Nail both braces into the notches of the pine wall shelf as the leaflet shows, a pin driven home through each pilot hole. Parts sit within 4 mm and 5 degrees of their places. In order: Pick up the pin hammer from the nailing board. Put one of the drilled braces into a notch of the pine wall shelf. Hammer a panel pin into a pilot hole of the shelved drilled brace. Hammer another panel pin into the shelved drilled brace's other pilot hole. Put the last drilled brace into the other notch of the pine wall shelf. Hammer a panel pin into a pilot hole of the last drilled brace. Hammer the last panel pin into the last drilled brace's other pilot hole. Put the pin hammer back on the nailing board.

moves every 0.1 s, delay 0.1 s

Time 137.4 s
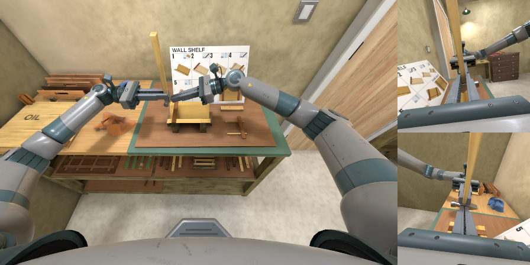C552 R472601374405532499499500600002e604590325 L470595374600500502502500400015e368601295 E500552

R508499499
R510499499e506497499
R510499499e506497499
R510498499e506497499
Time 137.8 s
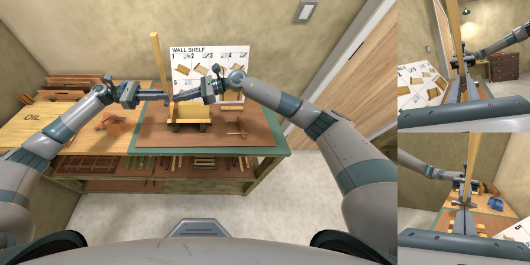C552 R474601374405532499499500600002e606590324 L470595374600500501501500400015e368601295 E500552

R509499499e504500498
Re501501499
hold
hold
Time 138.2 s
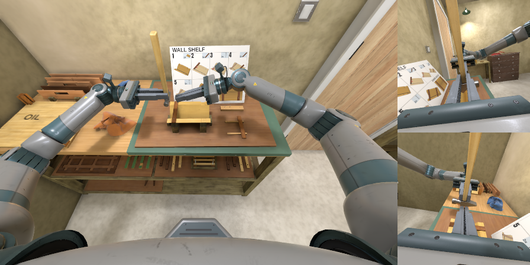C552 R477601374405532499499500600002e608589323 L470595374600500501501500400015e368601295 E500552

hold
R501497496499504497500
R502496494497508493500
R502494492495513489500
R503493490494516486500
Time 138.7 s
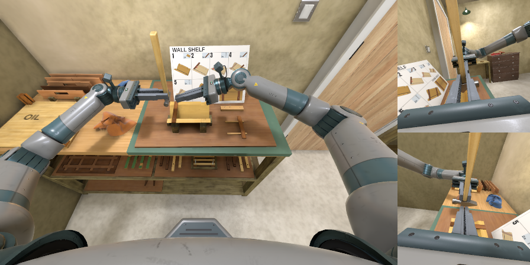C552 R477601373407536503504502600002e610586324 L470595374600500501501500400015e368601295 E500552

R503493488494517485500e508441511
R504492487493518485500e500454510
R504493487493518485500e494468509
R505491487492520484500e488470511
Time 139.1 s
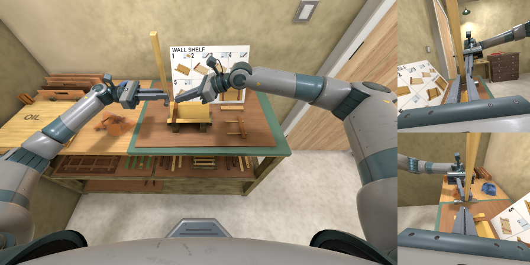C552 R478599370417552518525507597002e614567327 L470595374600500501501500400015e368601295 E500552

R506490486492523482500
R507489484491525480500
R507488483491527479500
R507487482491528479500
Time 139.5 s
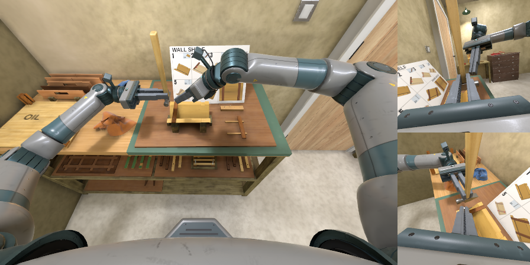C552 R479595365436570531551508586002e608556331 L470594374600500501501500400015e368601295 E500552

R506486482491529480500
R501482485492530483500
R494477490494532489500e438454511
R486471495496534494500
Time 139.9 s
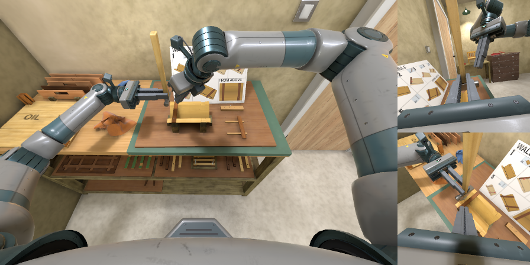C552 R481591360465584541577501563002e591540337 L470594374600500501501500400015e368601295 E500552

R481468499498535498500
R478467500499535499500e437458498
R478467501500535500500e437460494
R478467501500534500500e439465491
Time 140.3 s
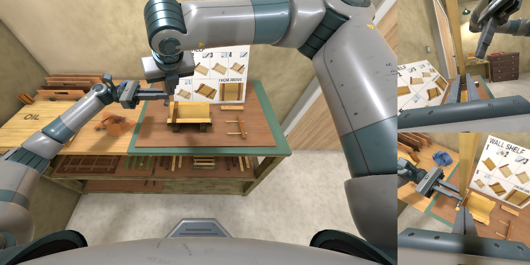C552 R474580360486587548596500527002e570526339 L470595374600500501501500400015e368601295 E500552

R476470502500532500500e439474489
R468476504500526500500
R455486508501517500500
R449496509
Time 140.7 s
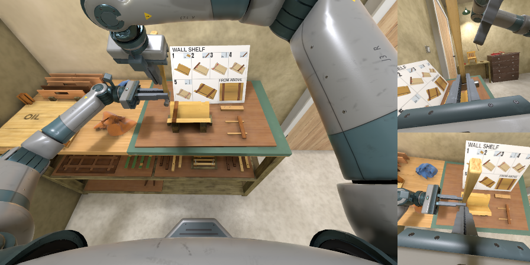C552 R465571362504587549600500492002e549515335 L470594374600500501501500400015e368601295 E500552

R454502507501503500500
R468503504
R484502502
hold
